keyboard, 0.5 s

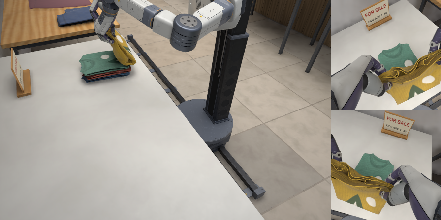R -293 469 1155, 44 87 -22, -88 37 -30, 3, tips 15 37 124, 20 55 125, 5 54 125, -13 48 121, -28 50 109. L -244 469 1010, 22 87 44, 88 -37 30, 4, tips 15 -34 124, 21 -53 126, 4 -52 126, -13 -47 122, -28 -49 109. Base. Camera 685, 0 67 74, 100 0 0

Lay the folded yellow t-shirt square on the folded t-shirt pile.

R> a22 f23 s7 i1 l4 x3 L> a21 f24 s7 i1 l3 x4
